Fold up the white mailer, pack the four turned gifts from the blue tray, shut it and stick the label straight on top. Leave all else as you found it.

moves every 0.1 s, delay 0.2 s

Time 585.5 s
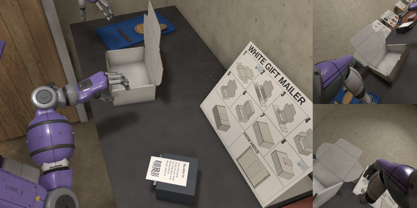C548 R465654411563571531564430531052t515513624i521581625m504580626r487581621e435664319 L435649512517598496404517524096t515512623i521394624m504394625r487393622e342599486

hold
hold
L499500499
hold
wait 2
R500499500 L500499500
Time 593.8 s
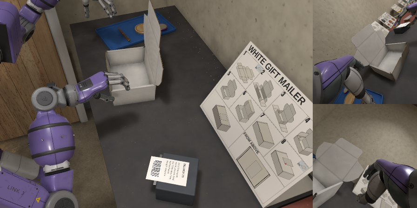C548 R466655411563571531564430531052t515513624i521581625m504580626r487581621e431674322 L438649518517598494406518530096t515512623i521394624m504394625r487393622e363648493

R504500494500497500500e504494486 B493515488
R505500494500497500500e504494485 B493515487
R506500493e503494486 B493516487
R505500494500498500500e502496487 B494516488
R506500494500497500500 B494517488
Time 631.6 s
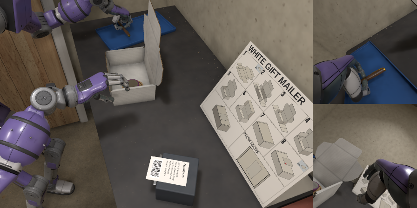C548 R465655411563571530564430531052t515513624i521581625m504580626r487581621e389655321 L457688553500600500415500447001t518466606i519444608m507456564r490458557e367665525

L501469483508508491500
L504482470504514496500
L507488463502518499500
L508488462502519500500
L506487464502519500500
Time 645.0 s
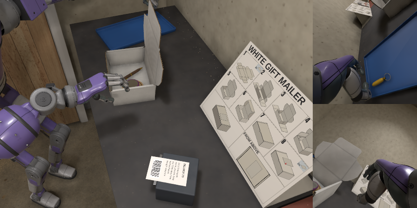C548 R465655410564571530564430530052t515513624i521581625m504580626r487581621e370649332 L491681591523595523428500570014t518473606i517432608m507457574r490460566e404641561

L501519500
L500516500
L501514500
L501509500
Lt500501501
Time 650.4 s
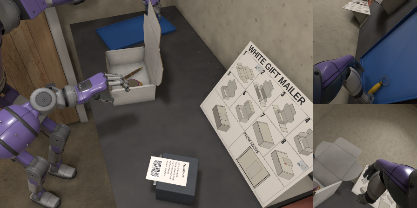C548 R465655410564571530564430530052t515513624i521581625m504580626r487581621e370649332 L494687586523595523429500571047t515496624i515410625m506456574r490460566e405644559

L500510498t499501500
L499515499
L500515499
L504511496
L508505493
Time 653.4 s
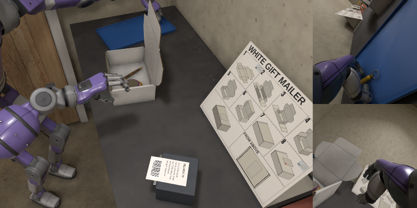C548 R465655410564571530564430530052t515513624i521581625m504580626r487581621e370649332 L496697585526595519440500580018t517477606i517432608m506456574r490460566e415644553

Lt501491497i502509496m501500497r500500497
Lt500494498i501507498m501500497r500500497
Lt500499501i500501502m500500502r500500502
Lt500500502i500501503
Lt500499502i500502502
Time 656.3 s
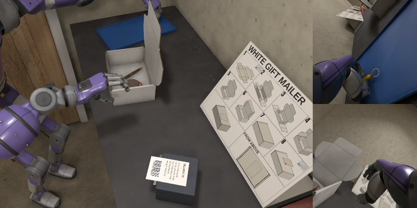C548 R465655410564571530564430530052t515513624i521581625m504580626r487581621e370649332 L496691585526595519441500581002t517466606i518443608m506457568r490459560e415643554

hold
hold
L499480497
L497463494500499500500
L492466488
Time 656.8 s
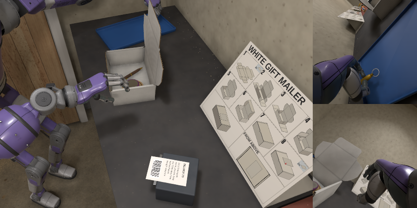C548 R465655410564571530564430530052t515513624i521581625m504580626r487581621e370649332 L496688586526595519441500581002t517466606i518443608m506457568r490459560e414642554

L488486481
L487497478t501498499i501504498e475517507
L487498478499499500500
L483497473t501497499i501505498m500499499r500500499
L477496464499499500500t500496499m500499498r500499498
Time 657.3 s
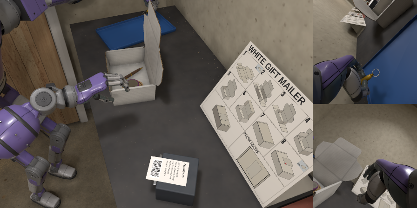C548 R465655410564571530564430530052t515513624i521581625m504580626r487581621e370649332 L491677577526594520440500580001t518466606i519443608m506457568r490459560e403644560

L472495456500498500500
L470495452500498501500m500500498
L471496450500498501500r500500499
L473496450499498501500
L478496448
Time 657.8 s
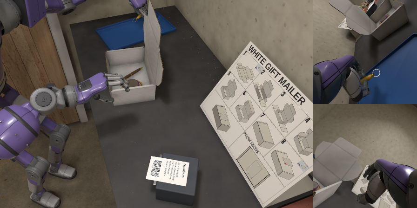C548 R465655410564571530564430530052t515513624i521581625m504580626r487581621e370649332 L478674557526594521437500578002t518466607i519443608m506456565r490458558e389657559

L487496446499499500500
L493497442499499500500
L496496442499499500500e511501497
L496495442e516498498
L496495442499499500500e520493500
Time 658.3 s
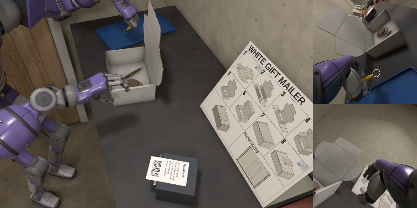C548 R465655410564571530564430530052t515513624i521581625m504580626r487581621e370649332 L470673530525594522435500576002t518466607i519444608m506456565r490458557e383663557

L496495443e524489500
L496495443499499500500e530486499
L495495443499498500500e536485495
L496496444e541490487
L497496453499499500500
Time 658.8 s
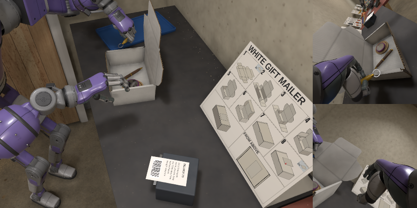C548 R465655410564571530564430530052t515513624i521581625m504580626r487581621e370649332 L467670501524594522433500574002t518466607i519444608m506456565r490458557e395659556

L499498473
hold
L500500500t500497499
Lt499498499i500503498m500500501r500500501
L501507500m500500502
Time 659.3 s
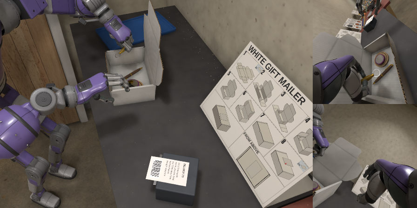C548 R465655410564571530564430530052t515513624i521581625m504580626r487581621e370649332 L466669485524595522432500573001t518466607i519444608m506456565r490458557e408657551

L501521500r500501502
L501533500t500498499m500500502
L500536500
L500536500
L501537499
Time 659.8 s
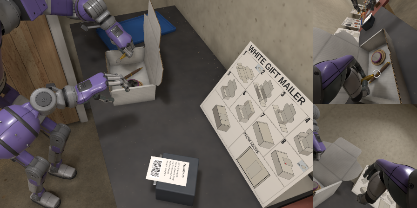C548 R465655410564571530564430530052t515513624i521581625m504580626r487581621e370649332 L467678485524595522432500573002t517466607i518444608m506456567r490459559e405660551

L500533499
L500524499
L499516499
L500513500
L500511500
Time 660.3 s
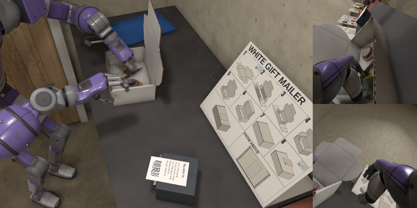C548 R465655410564571530564430530052t515513624i521581625m504580626r487581621e370649332 L467694485524595522432500573002t518466607i519444608m506456567r490459560e397666551

hold
L499502500
hold
hold
Lt500499500i500502499
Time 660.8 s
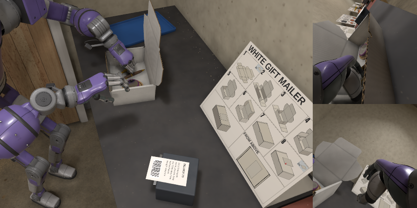C548 R465655410564571530564430530052t515513624i521581625m504580626r487581621e370649332 L466697485524595522432500573002t517466607i518443608m506456567r490459560e396667551

Lt500499500i500501500
Lt500501500i500499500
Lt500502500i500498500
Lt500503501i499497500
Lt500504500i499497500
Lt500506501i499493500m500500502r500501502
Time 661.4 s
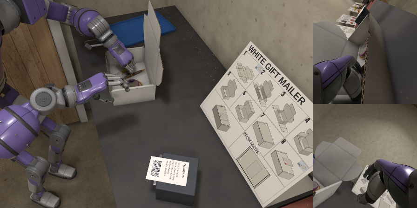C548 R465655410564571530564430530052t515513624i521581625m504580626r487581621e370649332 L466697485524595522432500573003t517467606i518442608m506456568r490459560e395667551

Lt500503500i499492500r500501504
Lt500501500i499495500m500500502r500501505
Lm500500505r500500504
hold
hold
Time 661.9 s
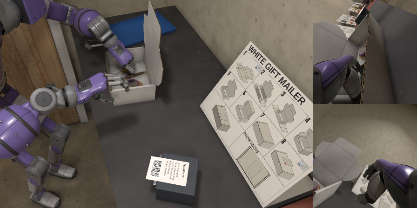C548 R465655410564571530564430530052t515513624i521581625m504580626r487581621e370649332 L466697485524595522432500573013t517473607i517434608m506456569r490460563e395667551

L500492500r500500501
L500475501
L500459501
L500454501501500501500
L500452500501500503500
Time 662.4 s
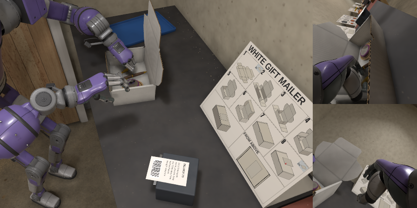C548 R465655410564571530564430530052t515513624i521581625m504580626r487581621e370649332 L466693485524595522432500573012t517472607i517434608m506456574r490460566e397666551

L500451500500500504500
L500452500500500504500
L500453500
L500462500
L500479500
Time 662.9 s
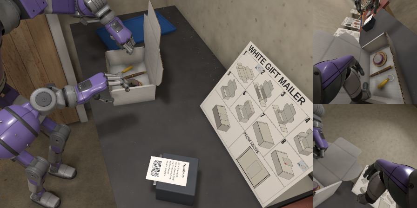C548 R465655410564571530564430530052t515513624i521581625m504580626r487581621e370649332 L466669485520595522432497573012t517472607i517434608m506456574r490460566e410656551

hold
hold
hold
Li500499502m500500501
Lt501505507i499493509m499500508r500501504
Lt501519516i500479516m499493529r500501521
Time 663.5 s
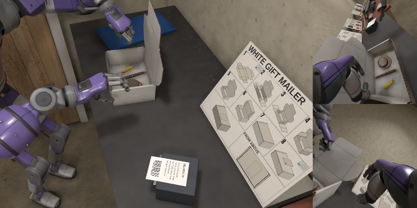C548 R465655410564571530564430530052t515513624i521581625m504580626r487581621e370649332 L466658485519596522432496573012t517472607i517434608m506456574r490460566e416652549

Lt499532516i501467514m498466547r498477548
Lt498532509i503473507m499445541r497442551
Lt499521502i502484500m500450522r497440533
Lt499510499i503494499m499470504r500456508
Lt499504499m500485499r500481498
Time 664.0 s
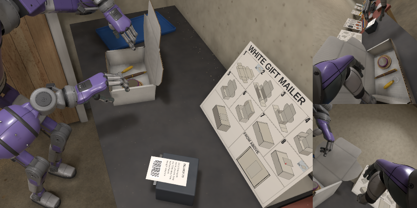C548 R465655410564571530564430530052t515513624i521581625m504580626r487581621e370649332 L466659485519596522432496573083t516506624i519398625m505416625r487425622e416652549

Lr501491498
Lm500496500r500496499
B500499502
B500496508
B500490517
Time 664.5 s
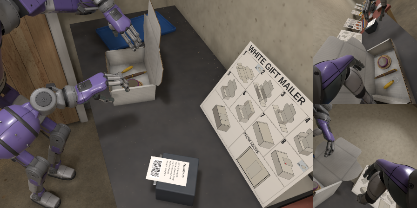C548 R465655410564571530564430530052t515513624i521581625m504580626r487581621e370649332 L466658485519596522432496573096t515512623i521394624m504394625r488394622e416652549

B500484527
B500479536
B501474546
B501470553
B501467558
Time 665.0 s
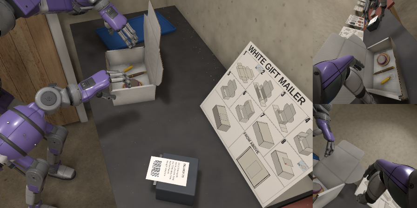C548 R467655414561571535561430536052t515513624i521581625m504580626r487581621e376649329 L461658489517596524426497567096t515512623i521394624m504394625r487393622e407652549

B501464564
B502462567
B502461569
B502461569
B502462568
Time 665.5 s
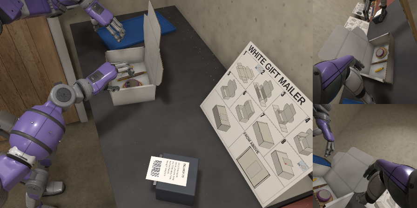C548 R468654426552571547552430548052t515513624i521581625m504580626r487581621e398649323 L446658498512596527413497550096t515512623i521394624m504394625r487393622e382652544

B501465563
B501467559
B501470554
B501474547
B500478538
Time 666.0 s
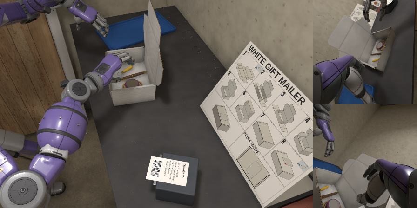C548 R467655438540571558540430559052t515513624i521581625m504580626r487581621e422649322 L429658503505596529404497529096t515512623i521394624m504394625r487393622e355652533

B500483529
B500488520
B500495510
hold
hold
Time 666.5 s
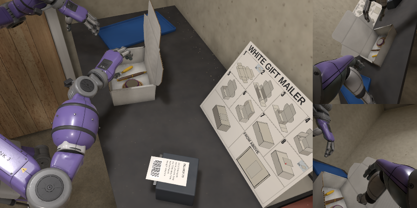C548 R465655443533571562533430563052t515513624i521581625m504580626r487581621e436649324 L421658503502596530402497518096t515512623i521394624m504394625r487393622e342652524

hold
hold
hold
hold
hold
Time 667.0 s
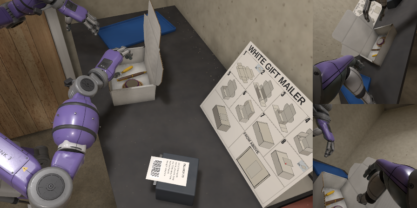C548 R465655444533571562533430563052t515513624i521581625m504580626r487581621e436649324 L420658504502596529402496518096t515512623i521394624m504394625r487393622e342652524

R500496500e498503501 L500497500e498494501
R500489500e495504503 L500489500e496483503
R500480500500500499500e493500504 L500480500500500499500e495473503
R500474500e493494505 L500474500e496469503
R500472500e493490505 L500472500e497469502
R500473500e493488505 L500473500e498469501
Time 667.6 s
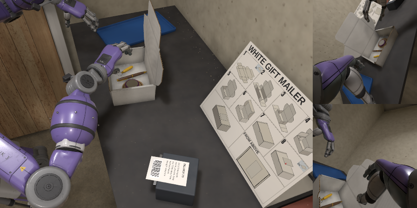C548 R465648444533571562532429563052t515513624i521581625m504580626r487581621e435649325 L420653504503595530402497518096t515512623i521394624m504394625r487393622e341646525

R500474500e493486504 L500474500e497470500
R500478500e493485503 L500477500e496473499
R499478500e492485503 L500478500e496474499
R500480500e491486504 L500480500e495474498
R500486500e488488504 L500486500e492475498
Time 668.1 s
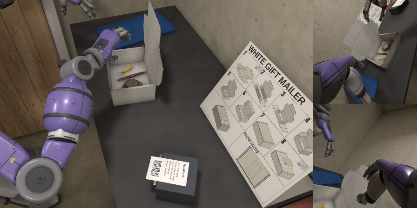C548 R465635443533571562532429563052t515513624i521581625m504580626r487581621e431643327 L420639504503596529402497518096t515512623i521394624m504394625r487393622e339631525

R500497500500500501500e488497503 L500496500500500501500e493484498
R500503500e493503502 L500502500
Re498504502
L500499500
R500497500
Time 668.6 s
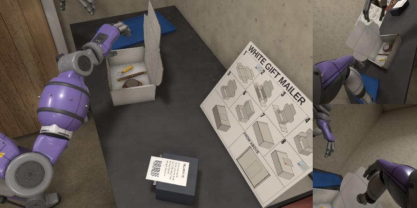C548 R465632443533571562533430563052t515513624i521581625m504580626r487581621e426639329 L420636504501596529402496518096t515512623i521394624m504394625r487393622e337621525

Rt500501500i500498500m500498499r500498500
R504494506498505503500t500503500r500497500
R509488512497512507500t501511499i500494500m500496499
R512484517496516510500t500501500i500500501m500500501r500499500
R512485518495517510500t500499500i500499500m500500501
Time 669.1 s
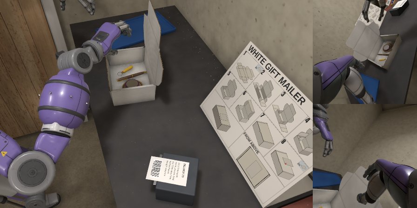C548 R466630445533573560538432563049t515515624i521579625m504579625r487579621e427639331 L420635504502596530402496518096t515512623i521394624m504394625r487393622e337621525

R512484518495518510500i500501500
R513485517495518510500
R513485518495517510500
R512484518495517510500
R511484518496517510500
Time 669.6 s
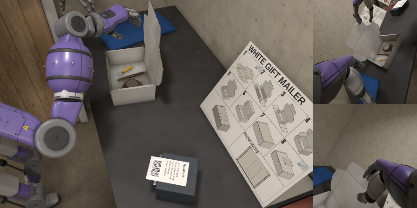C548 R473623453534584543567446551047t515516624i521577625m504578626r487578621e434639354 L420635504502596530402496518096t515512623i521394624m504394625r487393622e337621525

R511484518496517510500
R512485518495517510500e507468542
R513485517495516510500e507460535
R517485517496516509500e505459532
R522486516496514507500e500463531
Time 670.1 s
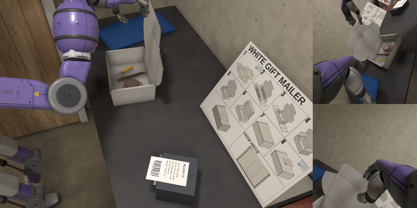C548 R479616461528592527588464532047t515516624i521577625m504578626r487578621e439627377 L420635504502596530402496518096t515512623i521394624m504394625r487393622e337621525

R534493514497509505500e498471524
R546496512
R538500506
R518500502
hold
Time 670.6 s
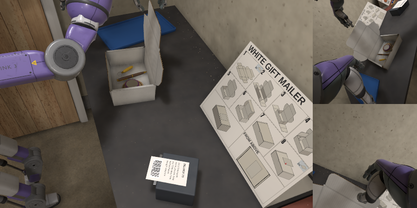C548 R495612468522596517595475518047t515516624i521577625m504578626r487578621e439609392 L420635504502596530402496518096t515512623i521394624m504394625r487393622e337621525

R500500500
R501501500
R500511500
R499523499
R498531498
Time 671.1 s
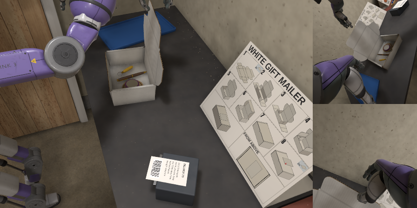C548 R497612468523596518595474518047t515516624i521577625m504578626r487578621e439607392 L420635504502596529402496518096t515512623i521394624m504394625r487393622e337621525

R498530498
R498521498
R499510499
R500501500
hold
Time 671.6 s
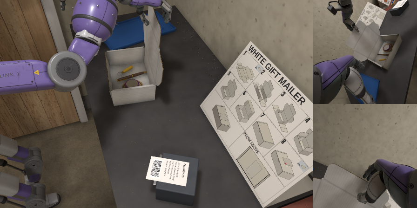C548 R496624468523596518595474518047t515516624i521577625m504578626r487578621e438616390 L420635504502596529402496518096t515512623i521394624m504394625r487393622e337621525

hold
hold
hold
R500499499
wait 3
Rt500504500i500496500m500495499r500496500
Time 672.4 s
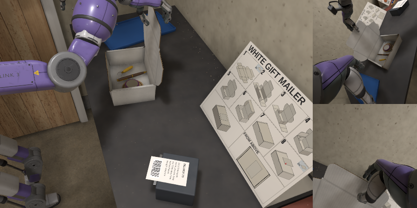C548 R496624467523596518595474518047t515516624i521577625m504578626r487578621e438617389 L420635504502596529402496518096t515512623i521394624m504394625r487393622e337621525

Rt500505500i500495500m500494499r500495500
Ri500495500r500495500
Rt500504500i500495500m500496500r500495500
Rt500503500i500495500m500496500r500495500
Rt500503500i500495500m500496500r500495500
Rt500503500i500495500m500496500r500495500
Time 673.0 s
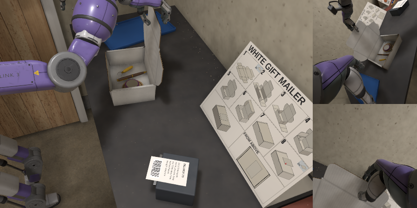C548 R496624467523596518595474518036t515520624i521572625m504572625r487573622e438617389 L420635504502596529402496518096t515512623i521394624m504394625r487393622e337621525

Rt500504500i500495500m500496500r500495500
Rt500504500i500495500m500496500r500495500
Rt500504500i500495500m500496500r500495500
Rt500504500i500495500m500496500r500495500
Rt500504500i500495500m500496500r500495500
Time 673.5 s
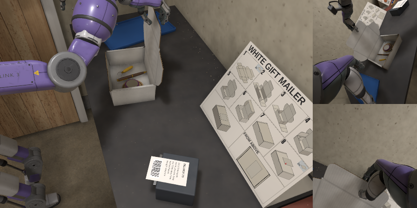C548 R496624467523596518595474518024t515525624i521564625m504566625r487565622e438617389 L420635504502596529402496518096t515512623i521394624m504394625r487393622e337621525

Rt500504500i500495500m500496500r500495500
Rt500504500i500495500m500496500r500495500
Rt500504500i500494500m500496500r500495500
Rt499504500i500494500m500496500r500495500
Rt499504500m500496500r500495500
